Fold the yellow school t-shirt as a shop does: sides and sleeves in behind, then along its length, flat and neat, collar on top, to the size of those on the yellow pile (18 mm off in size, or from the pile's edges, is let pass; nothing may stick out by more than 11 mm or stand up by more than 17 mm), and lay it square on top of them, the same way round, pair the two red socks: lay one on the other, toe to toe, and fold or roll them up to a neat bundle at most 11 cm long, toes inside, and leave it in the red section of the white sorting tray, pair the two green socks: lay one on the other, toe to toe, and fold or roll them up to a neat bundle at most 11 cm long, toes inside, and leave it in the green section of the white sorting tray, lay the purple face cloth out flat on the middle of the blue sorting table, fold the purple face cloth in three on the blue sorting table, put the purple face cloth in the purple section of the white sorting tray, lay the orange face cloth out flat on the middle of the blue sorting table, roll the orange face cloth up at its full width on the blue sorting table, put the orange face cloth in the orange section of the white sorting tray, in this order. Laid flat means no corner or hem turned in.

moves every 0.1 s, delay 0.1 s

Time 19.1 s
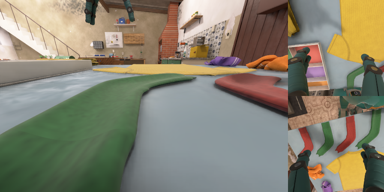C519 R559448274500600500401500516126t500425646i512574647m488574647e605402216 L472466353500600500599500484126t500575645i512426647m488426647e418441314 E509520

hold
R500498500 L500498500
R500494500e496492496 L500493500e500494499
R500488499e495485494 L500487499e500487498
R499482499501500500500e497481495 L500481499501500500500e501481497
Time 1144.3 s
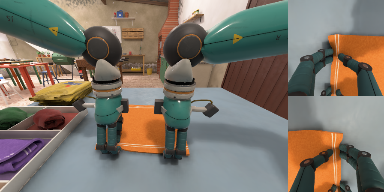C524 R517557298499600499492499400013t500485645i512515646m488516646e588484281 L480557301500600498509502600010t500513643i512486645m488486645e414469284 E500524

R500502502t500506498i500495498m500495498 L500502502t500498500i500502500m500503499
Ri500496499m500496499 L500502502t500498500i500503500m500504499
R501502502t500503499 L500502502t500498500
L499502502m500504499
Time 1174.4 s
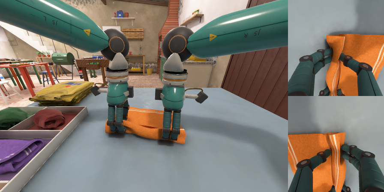C524 R519556311499600496483496401024t500480644i512520645m488521645e585482282 L482556317500600496517504599013t500514643i512483645m488484645e421470286 E500524

R500500499t500503500i500497500m500497500
Rt500503500i500497500m500497500 Lt500498499i500502500m500502500
Ri500497500m500497500 Li500503500m500502500
Rt500503500i500497500m500497500 Lt500498499m500502500
Ri500497500m500497500 Lt500498500
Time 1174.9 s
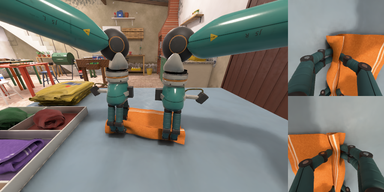C524 R519556311499600496483496401015t500484644i512516645m488517645e585482282 L482555317500600496517504599010t500513643i512486645m488486645e421469286 E500524

Rt500503500m500497500 Lm500502500
Rt500503499i500497499 Lt500498500
Rt500503499m500497499 Lt500497500i500502500m500502500
Rt500503499
Ri500498500 Li500503499m500502499
Rm500498500 Lt500497499m500503499
Li500503499
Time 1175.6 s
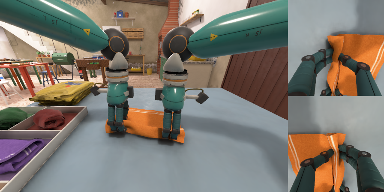C524 R519556311499600496483496401010t500487643i512513645m488514645e585482282 L482555317500600496517504599007t500511644i512487645m488487645e421469286 E500524

Rt500502500i500498500m500497500
Li500502500
hold
Rt500503499i500497499m500497499 Lt500497499i500502500m500502500
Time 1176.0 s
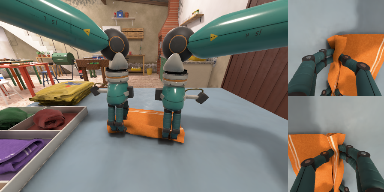C524 R519556311499600496483496401009t500487644i512513645m488513646e585482282 L482555317500600496517504599005t500511644i512488645m488488645e421469286 E500524

R500500500501500500500i500498499 L499500499501500501500t500498499i500501500m500501500
R501500498503500500500t500499500i500500501m500499500 L499500497503500501500t500501500i500499500m500499500
R501500496505501499500t500492501i500507501m500507501 L499500496505500500500t500509501i500492501m500492501
R500500494504501499500t500490501i500509501m500508501 L499500494504500499500t500511501i500490501m500490501
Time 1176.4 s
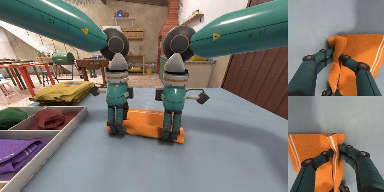C524 R519556310500600500483500401011t500485644i512514646m488514646e586482281 L482555316500600500517500599009t500513644i512487646m488487645e420468286 E500524

R499500493503500499500t500490502i500509501m500509501e501495501 L499501493503500499500t500510501
R499500493t500490501i500510501m500510501 L498501494502500500500t500511501i500490501m500490501
R498500494502500500500t500494500i500507500m500507500 L498501494502500500500t500507500i500493500m500493500
R498501493t500491500i500510500m500510500 L499501494t500510500i500490500m500490500
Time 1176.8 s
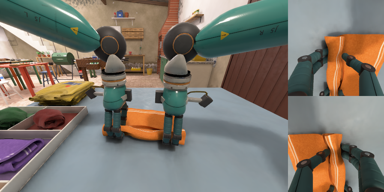C524 R518555307501600504483504402034t500473646i512525647m488525647e587480281 L481556314500600504517496599034t500526645i512475647m488475647e418467285 E500524

R499502493501500500500t500495500i500505500m500505500 L499501493501500500500t500505500i500494500m500494500
R499502494501500500500t500490500i500510500m500510500 L499501494501500500500t500510500i500490500m500490500
R499502495t500495500i500506500m500506500 L499500496t500506500i500494500m500494500
R499501496t500492500i500508500m500508500 L499500496t500508500i500492500m500492500
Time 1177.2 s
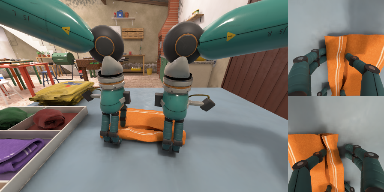C524 R518556305500600505483505402052t500465646i512534647m488534647e588481281 L481556311500600505517495598053t500536645i512466647m488466646e416467285 E500524

L499501497
Ri500504500
hold
hold
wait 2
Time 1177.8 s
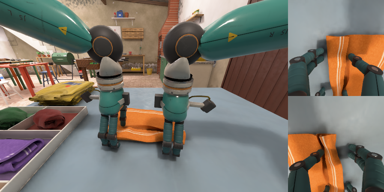C524 R518556304500600505483505402062t500460646i512539647m488539647e588481281 L480556311500600505517495598062t500540645i512461647m488461646e416467285 E500524

R501494500503500499500t500501500 L500494500503500499500t500499500i500501500m500501500
R502488500505499498500t500504500i500497500m500497500 L500488501506500498500t500496500i500504500m500504500
R502484501506499499500t500503500 L501484502507500498500t500495500i500505500m500505500e495485497
R502484504506500499500t500505500i500491500m500495500 L502485503507500499500t500495500i500505500m500505500
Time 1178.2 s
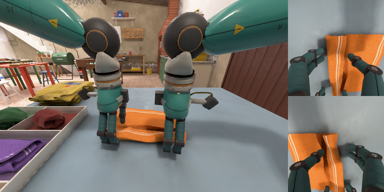C524 R518552304502599511484511402058t500462646i512537647m488537647e589478281 L481552311503599512516488598056t500537645i512464647m488464646e414464284 E500524

R502486510507500499500t500505500i500495500m500495500 L502488505508500499500t500495500i500505500m500505500
R502491515508500498500t500505500i500495500m500495500 L501494507508500499500t500495500i500505500m500505500
R502497516509500498500t500505500i500495500m500495500 L501500509507500499500t500495500i500505500m500505500
R501502514508500499500t500502500i500499500m500498500 L501504509507500499500t500499500i500501500m500501500
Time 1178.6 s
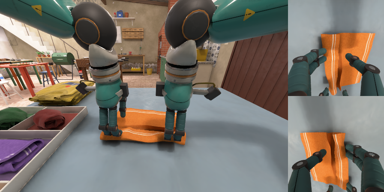C524 R519548309504598521484521404048t500467646i512532647m488532647e589476281 L481549314504597522516478596047t500532645i512469647m488469647e413461283 E500524

R501508510506500499500t500504499i500497499m500497499 L502507507505500499500t500496499i500503499m500503499
R501510506504500499500t500503500i500498500m500497500 L502508504504500499500t500498500i500502500m500502500
R501510503502500500500t500503499i500497499m500497499 L501508502t500497500i500503500m500502500
R501509501t500506499i500495499m500495499 L500506500t500494499i500505499m500504499
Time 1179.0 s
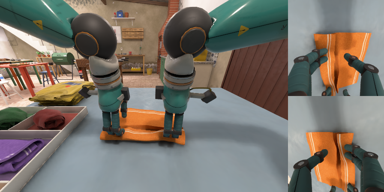C524 R520551313505596529484529406040t500471645i512528646m488528647e588477282 L482552316505596529516471594040t500529645i512472647m488472646e414464284 E500524

Rt500500501i500499500m500499500 L500504499t500499500i500501500m500501500
Rt500499501 Lt500501500
Lt500503501
hold
Rt500499500
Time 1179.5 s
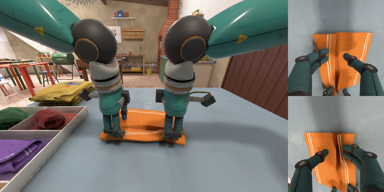C524 R520553313505596529484529406039t500471646i512527646m488527646e588478281 L482553316505596529516471594039t500529646i512473646m488473646e414464284 E500524

Li500499500
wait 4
L500500501
hold
R500501500 L500501500
hold
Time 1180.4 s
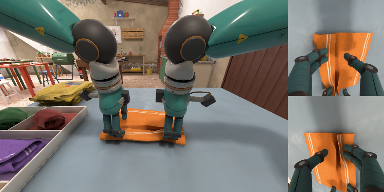C524 R520553313505596529484529406039t500471646i512527646m488527646e588478281 L482553316505596529516471594039t500529646i512472646m488473646e414464284 E500524

R500501501 L500501500
hold
R499501500
hold
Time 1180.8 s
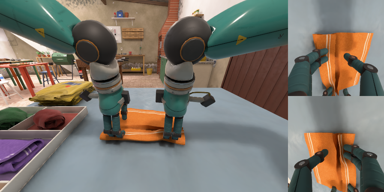C524 R520553314505596529484529406039t500471646i512527646m488527646e588479281 L482553316505596529516471594039t500529646i512472646m488473646e414465284 E500524

R500500500
hold
R500500499i500501500 L500501500
R500501498 L500501499
R500501496 L500501497
R499501494 L499501495
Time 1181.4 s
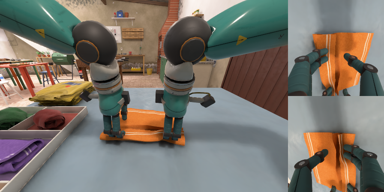C524 R520553313505596529484529406039t500471646i512527646m488527646e588479281 L482554316505596529516471594039t500529646i512473646m488473646e414465284 E500524

R498500492 L499501494
R498500491 L498501494
R499501491 L499501493
R499501490 L499501493
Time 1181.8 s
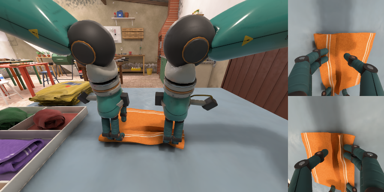C524 R519553310505596529484529406039t500471646i512527646m488527646e588479281 L482554314505596529516471594039t500529646i512473646m488473646e413465283 E500524

R498501489 L499501492i500499501m500499501
R498501489 L498502492
R498501490 L498502493
R499501490 L499502493
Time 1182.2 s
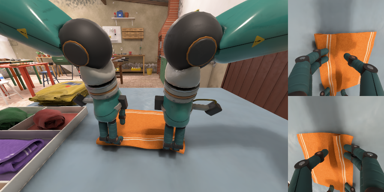C524 R518554305505596529484529406039t500471646i512527646m488527646e588480281 L481554311505596529516470594038t500529646i512474646m488474647e412465283 E500524

R499501491 L499502493i500497501m500497501
R499501491 L499502494i500496501
R499501493i500501501 L499502495
R499501495 L499502496i500495501m500496501
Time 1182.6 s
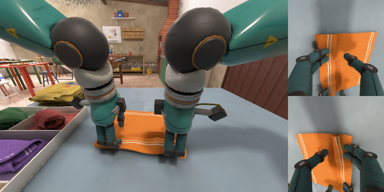C524 R518554301505596529484529406039t500471646i512527646m488527646e588481281 L481554308505596529516471594037t500529646i512475647m488474647e411465283 E500524

R499501497 L499502497
hold
Rm500502501 Li500495501m500495500
Ri500503501 Li500494501
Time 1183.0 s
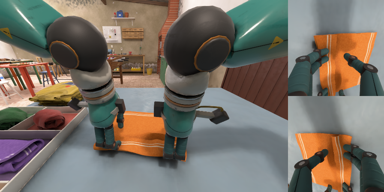C524 R518554300505596529484529406038t500471646i512526647m488527647e587481281 L480554307505596529516471594038t500529646i512474647m488473646e411465283 E500524

hold
R498498501498499500500t500501500i500502501m500501501 L499500500498499501500t500499500i500495501m500497501
R495495502495498501500i500502500m500501500 L497497500494498501500m500497501
R494494502491498502500i500502500 L496495499490498502500
R496493499487499502500i500501500 L497494497487499502500i500498500
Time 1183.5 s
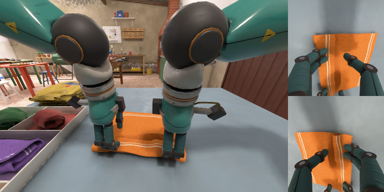C524 R516552300503598521486522403038t500472646i512528647m488527647e587480282 L479553307503598521514479597040t500528646i512470647m488471647e411464283 E500524

R499495495487500502500i500499500 L499495493488500502500i500501500m500502500
R499497491491500501500m500499500 L500498489491500501500i500503500
R499502488495500500500 L499501487i500504500m500503500
R498504488 L498504488498500500500
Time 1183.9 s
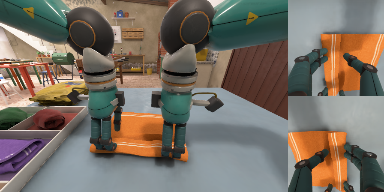C524 R515551297502600508486508401038t500472646i512527647m488527647e587480281 L479552302501600508514492599039t500528646i512472647m488472647e411464283 E500524

R498507491499500501500i500499500 L499506491
R498509495499500501500 L500508495498500500500
R499509498498500500500 L500508497
R500507500 L500507499498500501500
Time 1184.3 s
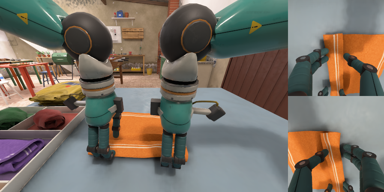C524 R515555294501600506486506401037t500472646i512527647m488527647e587482281 L478555299501600506514494599037t500528646i512473647m488473647e411465283 E500524

R500505500499500500500 L500505499
hold
L500501500i500500499
hold
Li500499500
R500501500 Li500499500
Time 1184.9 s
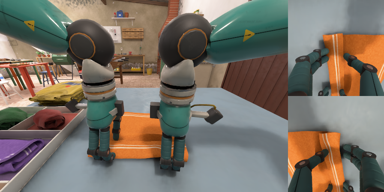C524 R515556294501600505486505401037t500472646i512527647m488527647e587483281 L478556299500600505515496599037t500528646i512474646m488474647e412466283 E500524

R500502500 L500501500m500499499
R500502500 L500502500i500499500
R500502500
R500503500
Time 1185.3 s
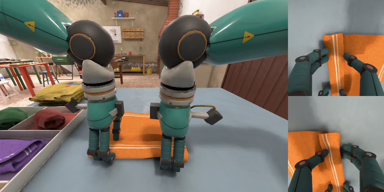C524 R515557294501600505486505401037t500472646i512527647m488527647e587483281 L478557299500600505515495599037t500528646i512474646m488474646e412466283 E500524

L500502500
Rt500501500 Lm500499501
hold
Li500498501
Lm500499501
hold
Lm500499501
Li500498501
Rt500501500 L500500500503500499500i500499501m500500501
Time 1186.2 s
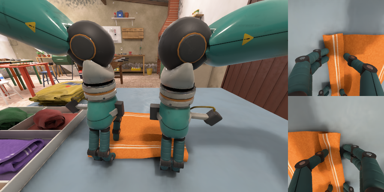C524 R515557294501600505486505401037t500472646i512527647m488527647e587484281 L478557299500600504515496599037t500528646i512474646m488474646e412467283 E500524

L500499499508499498500
Rt500501499 L500500497511499498500t500499500i500501500m500501500
L500500496511499498500t500495499i500503499m500503499
L501501496t500492498i500505499m500505499
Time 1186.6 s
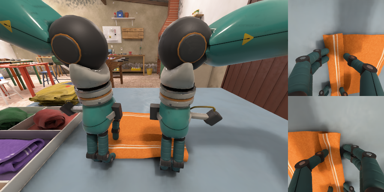C524 R515557294501600505486505401037t500472645i512527647m488527647e587484281 L478556298502599517514483598034t500526645i512475646m488475646e410466283 E500524

L501502497498500500500
Rt500501500 L500502499490500501500t500497501i500503501m500503501
L500501502484500502500t500498501i500502501m500503501
L501500502483500502500t500500501i500500501m500500501
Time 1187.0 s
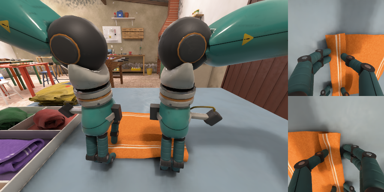C524 R515557294501600505486505401037t500473645i512527647m488527647e587484281 L478556297502600509513491599023t500521645i512480646m488480646e410466283 E500524

Rt500501501 L501499501484500502500t500495498i500504499m500504499
L500500498490500501500t500496499i500503499m500503499
L499501496499500500500t500501500i500499500m500499500
L498502495507500500500t500507501i500494501m500493501e497494499
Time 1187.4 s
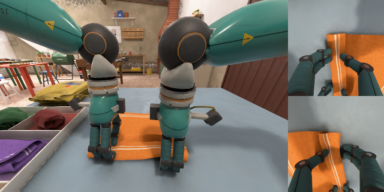C524 R515557294501600505486505401037t500473646i512527647m488527647e587484281 L479556297499600492514508599018t500518644i512482646m488483646e413468284 E500524

L499503495511500499500t500509501i500493501m500492501e496492498
L499503497509500499500t500508502
L500501499505500499500t500507501
Lt500506501i500497500
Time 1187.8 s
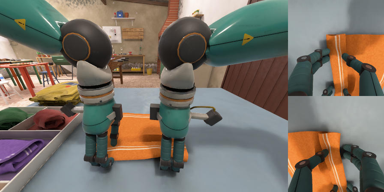C524 R515557294501600505486505401037t500473646i512527647m488527647e587484281 L478557296501600504514496599031t500524645i512477646m488475647e412465283 E500524

Lt500506501
Li500496501
Li500498501
hold
Lt500499500i500501500m500501500
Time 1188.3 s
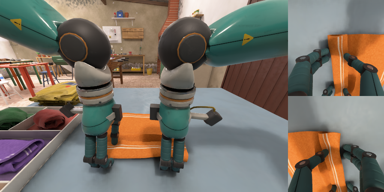C524 R515557294501600505486505401037t500473646i512527647m488527647e587484281 L478557296501600504514496599037t500528645i512474647m488475647e412465283 E500524

L500502501t500495499i500504499m500504499
Lt500493498i500506498m500506498
Li500505499m500505499
L500502499t500497500i500502500m500502500
Rt500500499 Lt500500501
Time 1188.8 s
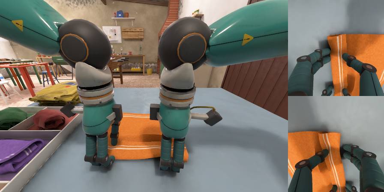C524 R515557294501600505486505401037t500473646i512527647m488527647e587484281 L478557296501600504514496599026t500523644i512479646m488480645e412466283 E500524

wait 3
Rt500500501
R500501501498500500500 L500502500499501500500m500499500
R501501501496500501500i500498500m500498500 L500502500498501500500m500499501
R501502501t500501499i500497499
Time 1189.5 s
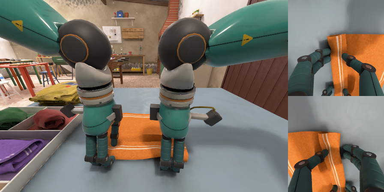C524 R515557294501600504486504401037t500473645i512526647m488527647e587484281 L478557296501600504514496599027t500523645i512478646m488480646e412466283 E500524

R501503502t500501500i500498500m500499500 L500502500t500496499i500503499m500503499
R500502502499500500500t500501500i500498500m500499500 L500502501t500494499i500505499m500505499
R500501502t500504500i500497499m500496499 L500502502
R501502503t500503501i500496500m500495500 Lt500495499i500504499m500504499
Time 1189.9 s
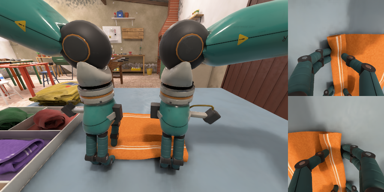C524 R515557295500600502486502401033t500475645i512524647m488525647e587484281 L478557296501600503514497599021t500520644i512481645m488482646e412466283 E500524

R501502503t500503501i500495500m500495500 L500502501t500496499i500503499m500503499
R501501502t500503501m500496500 L500502501i500503500m500503500
R501501502t500503501i500495500m500495500 L501502501t500497500
R500502502t500504501i500496500m500495500 L501501501t500497500i500502500m500502500
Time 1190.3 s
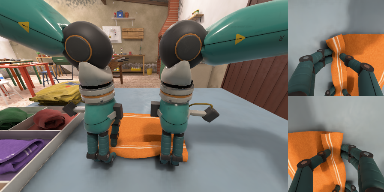C524 R515557296500600502486502401023t500479645i512519647m488520646e587484281 L478557297501600503514497599015t500517643i512484645m488485645e412466283 E500524

R500502502t500504500i500495500m500495500 L500502501t500497500i500502500m500502500
R501502502t500504500i500496500m500495500 L500502502t500497500i500503500m500503500
R501502502t500501500i500499500m500499500 Lt500497500
R501502503t500505499i500497499m500496499 L500502501t500497500i500503500
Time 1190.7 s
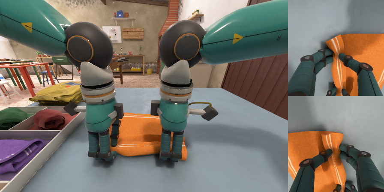C524 R515557297500600502486502401016t500482645i512515647m488516647e587484281 L479557298501600503514497599011t500515643i512486645m488487645e412466283 E500524

Rt500508498i500494498m500493498 L500502501t500497499m500503499
R501501503t500507498 L500502502t500497499i500503499
R500501503t500506498i500493498m500493497 Lt500497499m500503499
R500502502t500506498 L500502501
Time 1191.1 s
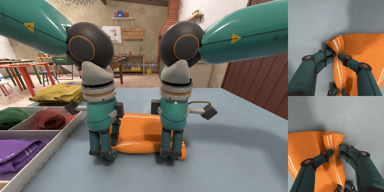C524 R515557298500600502486502401011t500486644i512514647m488514647e587483281 L479557298501600503514497599008t500513643i512488645m488489645e412466283 E500524

hold
hold
Rm500494498
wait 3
R500501500 L499501500499500501500
R500501499t500501500i500497499m500498499 L499500499498500501500t500498500
R501501497498500500500t500496501i500502500m500502500 L499500498496500501500t500500501i500501500m500500501
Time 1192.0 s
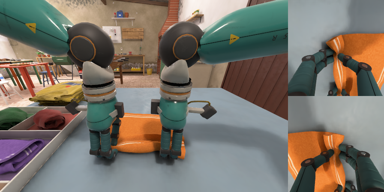C524 R515557298500600502486502401010t500487644i512514646m488514647e587483281 L479557298500600502514498599007t500513643i512488645m488489645e413466283 E500524

R501500496496500501500t500494501i500505500m500505500 L499500496495500501500t500505501i500495501m500495501
R500501495495500501500t500487501i500512500m500512500 L499500496495500501500t500509501i500490501m500489501
R499501494496500500500t500493501i500506500m500506500 L499500497495500501500t500506501i500493501m500492501
R500501495497500500500t500488501i500508500m500508500 L500500498496500501500t500509502i500493501m500492501
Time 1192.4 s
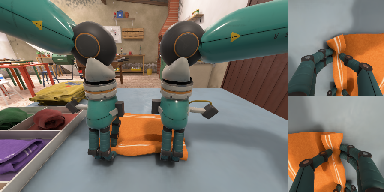C524 R515557296499600497486497401025t500479645i512521647m488521647e587484281 L478557297499600496514504599019t500518644i512482646m488482646e413466284 E500524

R500501497497500500500t500490500i500504500m500504500 L500500499497500501500t500508501
Rt500491500m500503500 Lt500508501m500497500
Rt500493500 Lt500507501
hold
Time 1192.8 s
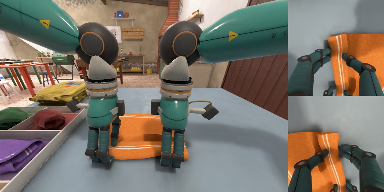C524 R515556295499600494486494401038t500471645i512526647m488526647e587484281 L478556296498600492514508599030t500525645i512477647m488477647e414466284 E500524

Rt500496501
hold
Rt500498502 Lt500502501i500501500m500501500
Rt500500501i500498500m500498500 Lt500497499i500503499m500504499
R501502503t500503501 L499502502t500500501i500501500m500501500
R501502505t500504500i500496500m500496500 L499502504500499499500t500497499i500503499m500503499
R501502505499500501500t500504500 L500501504t500494499i500505499m500504499
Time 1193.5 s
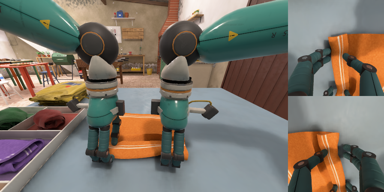C524 R515556295499600494486494401035t500473645i512525647m488525647e587484281 L478556296498600493514508599029t500524645i512479646m488479646e413467284 E500524

R501501504498500501500t500504500i500495500m500495500 L500502504499500500500t500494499i500506499m500506499
R501501504498500500500t500504501 L500502503t500495499
R500502504498500500500t500503501i500495500m500494500 L500501502498500500500t500496499i500504499m500504499
R500501504498500500500t500503501i500496500 L500501502498500500500t500496499i500504499m500504499
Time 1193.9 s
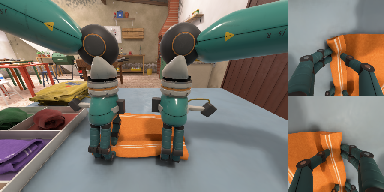C524 R515556297499600492486492401024t500479645i512520647m488520647e586484281 L478557298499600492514508599017t500518644i512484645m488484645e414467284 E500524

R501501503497500500500t500501500i500499499m500498499 L500501503498500500500
R501502504497500500500t500504499i500496499m500496499 L500502503497500501500
R500502504497500500500t500507498i500494498m500494498 L500502503497500501500t500498500i500502500m500502500
R500501504496500501500 L501501503497500500500m500502500
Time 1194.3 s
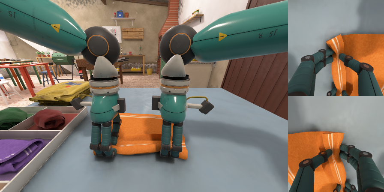C524 R515556298498599489486489402017t500483644i512517646m488517646e586484281 L478557299499599489514512598012t500515643i512487645m488486645e415468284 E500524

R501501503496500501500m500495499 L500501503496500500500i500502500
R501502504495500501500t500503499i500496499 L500502503495500501500t500499501i500502500m500502500
R500502504494500501500 L501502503495500501500m500502500
Rt500502500i500496500m500498500 Lt500499501i500502500m500502500
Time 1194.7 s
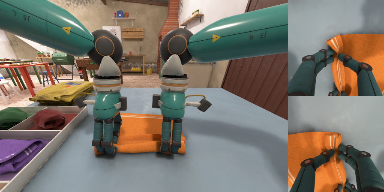C524 R516557300497598482486482403006t500489643i512513645m488511645e585485281 L479557300498598482514518597006t500512642i512489645m488488645e417470285 E500524

R500502501498500500500m500498499 L500502501i500503500m500502500
Rm500497499 L499502500499500500500t500500501m500502500
Rt500502500i500495499 Lt500499500i500503499m500503500
Li500504499
